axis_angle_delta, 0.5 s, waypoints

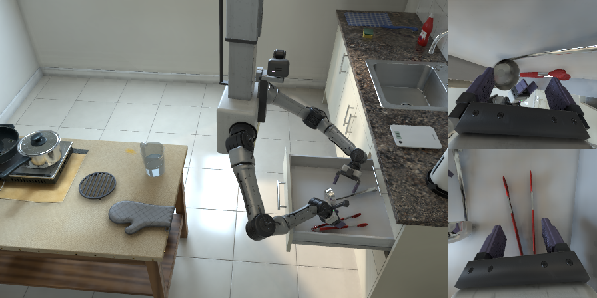R 539 -265 683, 64 30 -71, 42 -91 0, 66. L 569 -48 689, -28 -65 -70, 92 -40 0, 94. Base. Camera 257 -1566 2231, -16 72 -67, 98 21 0

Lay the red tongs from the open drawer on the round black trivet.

right position: 0.0 0.0 -3.4; rotation: -0.16 -0.86 -0.49 0.1
left position: 1.8 0.2 -4.1; rotation: 0.72 -0.34 0.61 0.6
base: 0.0 0.0 0.0
